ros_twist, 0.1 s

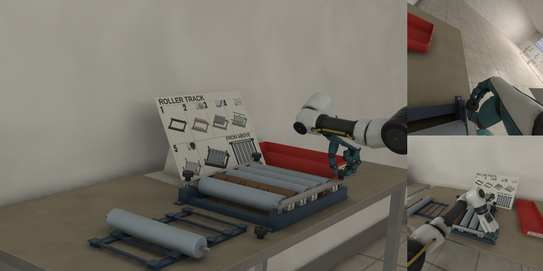R 412 -604 91, 0 0 -100, -76 -65 0, 23, tips 15 27 124, 24 66 125, 5 64 125, -10 41 57, -21 40 52. Base. Camera 101 1214 532, 38 -90 -19, -92 -40 5

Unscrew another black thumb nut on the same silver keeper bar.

twist: {linear: {x: 0.000, y: 0.000, z: 0.000}, angular: {x: 0.00, y: 0.00, z: 0.54}}
gripper: {position: 0.008}
thumb: {thumb_x: 0.000, thumb_y: 0.000, thumb_z: 0.000}
index: {index_x: 0.000, index_y: 0.000, index_z: 0.000}
middle: {middle_x: 0.000, middle_y: 0.000, middle_z: 0.000}
ring: {ring_x: 0.000, ring_y: 0.000, ring_z: 0.000}
little: {little_x: 0.000, little_y: 0.000, little_z: 0.000}
cmd_vel: {linear: {x: 0.000, y: 0.000}, angular: {z: 0.00}}
